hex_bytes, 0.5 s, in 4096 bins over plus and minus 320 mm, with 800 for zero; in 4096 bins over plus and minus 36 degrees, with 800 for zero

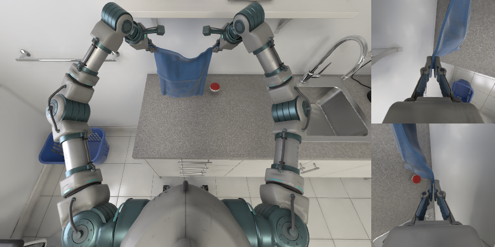R 133 403 607, -24 78 57, 3 -58 81, 2. L -144 401 604, 25 78 57, 4 58 -81, 2. Base. Head 0 60. Camera 1675, 0 87 50, 100 0 0

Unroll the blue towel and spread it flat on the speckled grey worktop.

800800800800800800FFF800800800800800800FFF800800800800800
